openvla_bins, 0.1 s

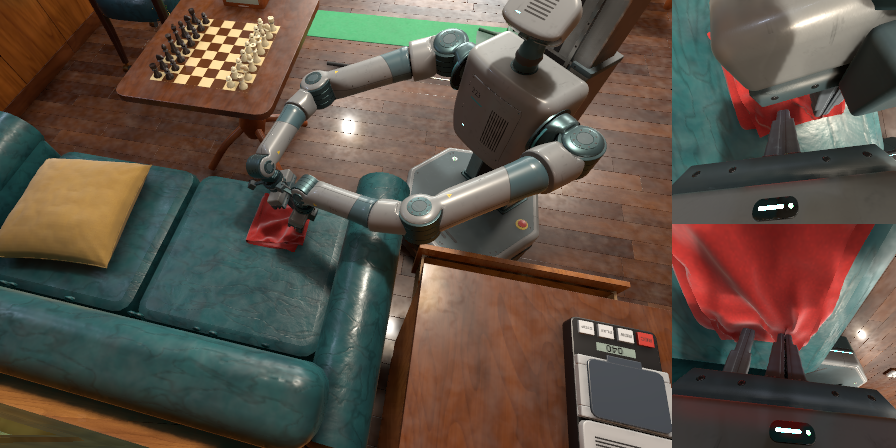R -113 -39 1334, 45 53 72, 24 -85 47, 2. L -125 17 1304, -16 44 88, 36 -80 47, 0. Camera 1604, -5 -49 -87

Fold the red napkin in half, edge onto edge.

128 128 128 128 128 128 0 128 130 127 128 128 128 1
